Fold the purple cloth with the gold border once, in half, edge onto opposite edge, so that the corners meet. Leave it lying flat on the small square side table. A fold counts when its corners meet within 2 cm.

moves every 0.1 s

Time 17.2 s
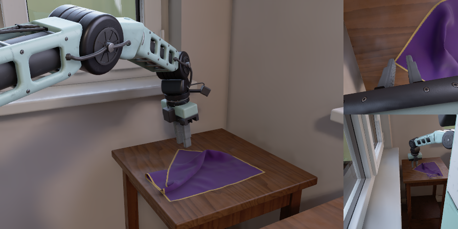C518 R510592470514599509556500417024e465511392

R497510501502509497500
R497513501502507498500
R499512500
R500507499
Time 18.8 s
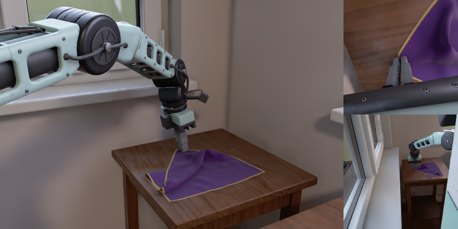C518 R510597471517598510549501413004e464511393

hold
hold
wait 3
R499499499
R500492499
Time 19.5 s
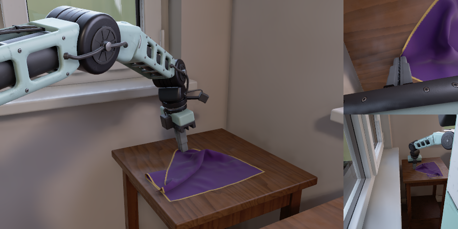C518 R510597471517598510549501413002e464511392

R503484497
R506476495
R506479494
hold
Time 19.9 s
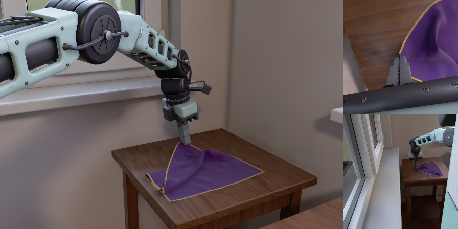C518 R512591469517598510549500413002e465506391

hold
R499499500
hold
R500497499500499500500
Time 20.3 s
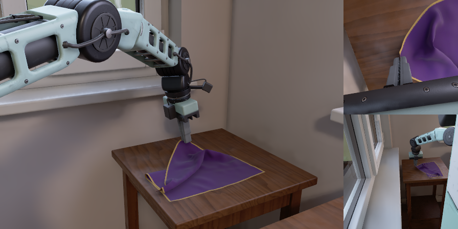C518 R512589469517598510549500413002e465506391

R505489495501494499500
R511480491502488499500
R516474488502484498500
R517475486502483498500
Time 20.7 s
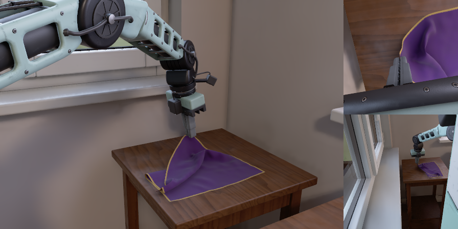C518 R516583466517598514560501420002e468499386

R519477485502482498500
R520479484503482499500
R522481482503482499500
R524481480503482498500
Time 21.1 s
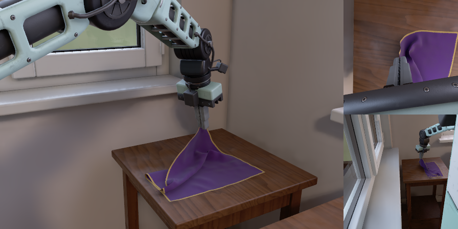C518 R525574460515596522579502438002e475490377

R525485479502482498500
R526489479502483498500
R526497481503483498500
R526506483503483498500
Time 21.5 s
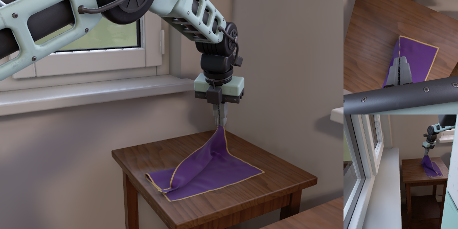C518 R535570451511595528591501459002e483488367

R525517485502485498500
R524525487502487499500
R522528489502491499500
R521528490501495499500
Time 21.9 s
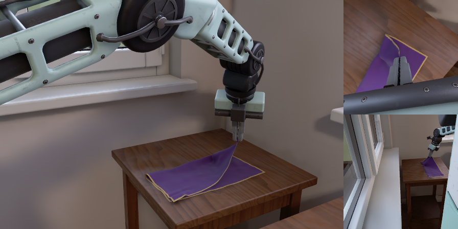C518 R545579446507594533597501477002e491498362

R517526492500497499500
R514524493
R508514496
hold
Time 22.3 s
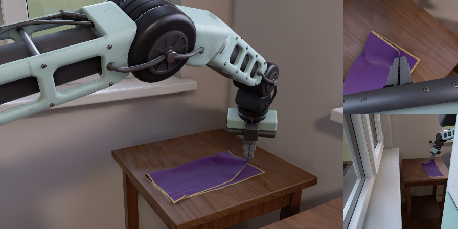C518 R551588443507594533598500479002e494506362

hold
hold
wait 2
R502503498
R505507495500501500500
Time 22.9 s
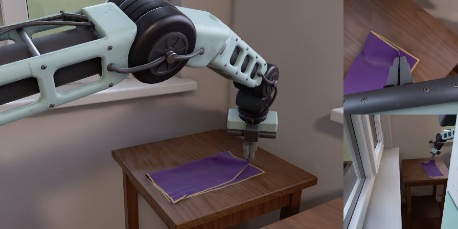C518 R551589443507594533598500479002e494507362

R507511494
R507510494499501500500
R505509495
R504507496500500500540
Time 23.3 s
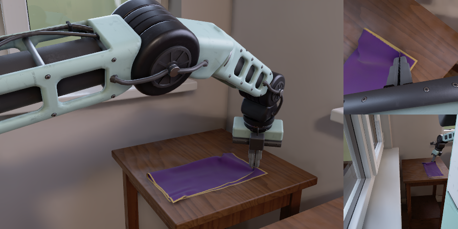C518 R554594441507595532597500478002e496511362

R502504497500500500540
R501501498500500500540
R500499500500500500540
R500499500500500500540
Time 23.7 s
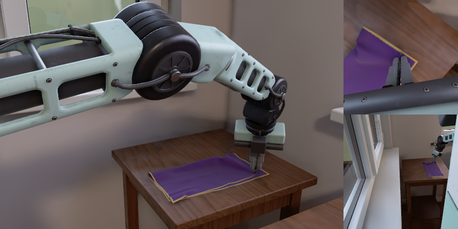C518 R555595440507595532598500478019e496512362

R499499500500500500525
hold
hold
hold
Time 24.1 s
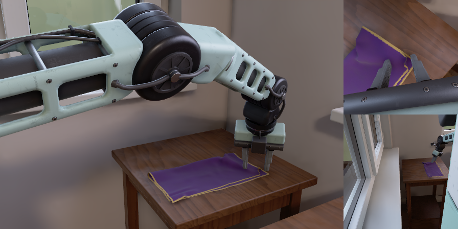C518 R555595440507595532598500478042e496512362

hold
hold
hold
R505499502504500498500
R511499504507500498500
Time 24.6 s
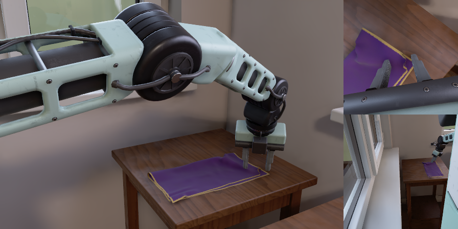C518 R557595441508593535598500478044e496512361

R516499503508500498500
R517499502508500498500
R516499499506500498500
R514500496504500499500
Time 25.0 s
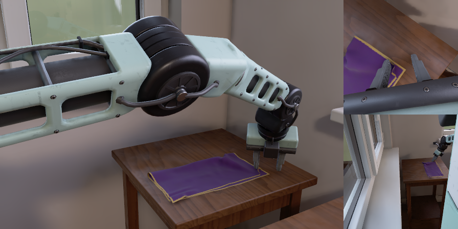C518 R563595441510589543598499478044e499517358

R508502497
R503506499
hold
hold
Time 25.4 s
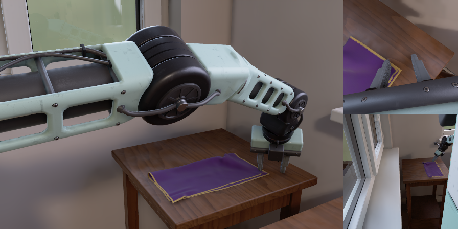C518 R565596440510589544598500478044e499520358

R498489500500501500536
R497476499
R490465496498504501500
R480466491495508503500e494454491
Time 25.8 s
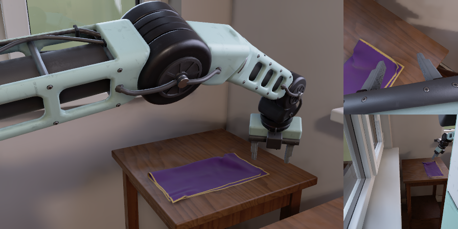C518 R564589440511589544597500476067e499512357

R472470487493512504500
R468476484492514505500
R465478482492515506500
R464477481492515506500
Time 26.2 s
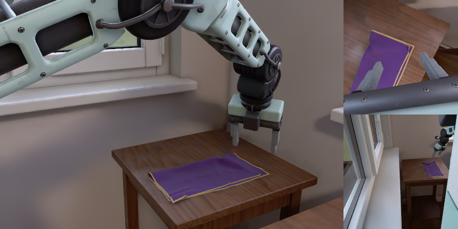C518 R550577433512594531589504455080e493491354

R461475481492515506500
R459473481492515506500
R459472480492515505500
R458471479492515505500
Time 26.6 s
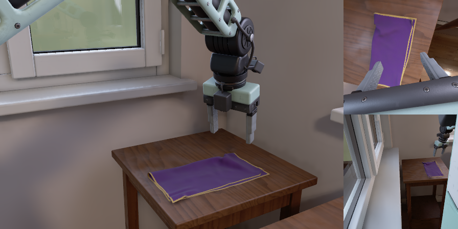C518 R534567425510598519578504437080e483474354

R456471479492515506500
R456472478492514506500
R455473479492514506500
R455474478492513505500
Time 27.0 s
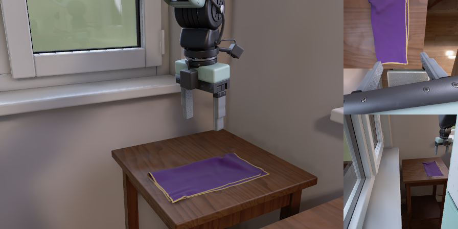C518 R517556416505600507563502422080e470460352

R456476479493512505500
R460479481494511505500
R474486487496507503500
hold
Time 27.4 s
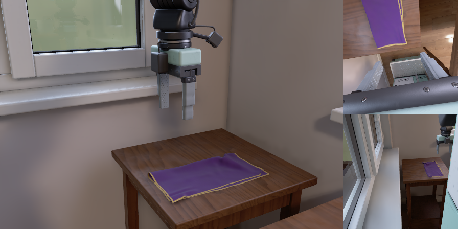C518 R504549410501600500552500415080e460451348

hold
R499499501
hold
hold
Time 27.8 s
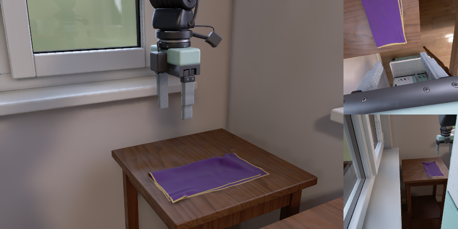C518 R504549410501600500553500415080e460451348

hold
hold
hold
hold
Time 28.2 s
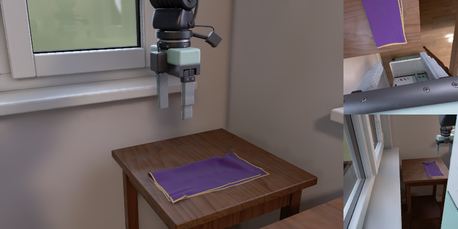C518 R504549410500600500553500415080e460451348

hold
hold
hold
hold
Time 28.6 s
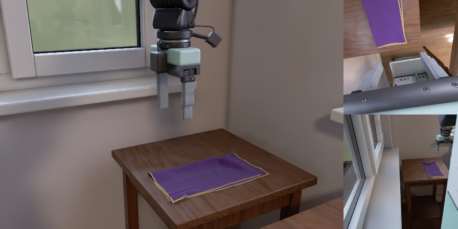C518 R504549410500600500553500415080e460451348

done
